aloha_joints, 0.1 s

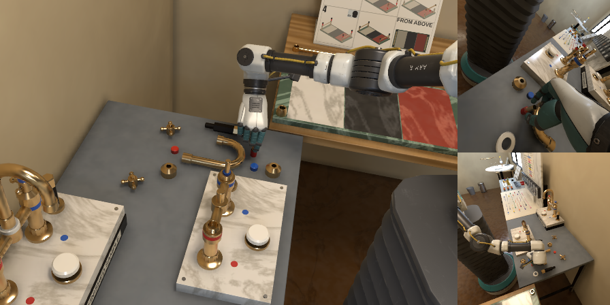R joints 13 52 55 85 -95 -113, 301 -541 48, 0 0 -100, 9 100 0, 13, tips 15 27 125, 15 67 126, 6 43 74, -10 40 66, -21 39 60. Torso joints 449. Base. Camera 531 430 938, -12 -72 -69, -99 8 8
[0.221, 0.906, 0.958, 1.480, -1.660, -1.978, 0.13, 0.015, 0.027, 0.125, 0.015, 0.067, 0.126, 0.006, 0.043, 0.074, -0.010, 0.040, 0.066, -0.021, 0.039, 0.060, 0.449, 0.000, 0.000, 0.000]

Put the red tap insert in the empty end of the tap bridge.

[0.221, 0.907, 0.958, 1.480, -1.660, -1.978, 0.07, 0.015, 0.032, 0.125, 0.016, 0.061, 0.126, 0.006, 0.044, 0.075, -0.010, 0.040, 0.066, -0.021, 0.039, 0.060, 0.449, 0.000, 0.000, -0.001]
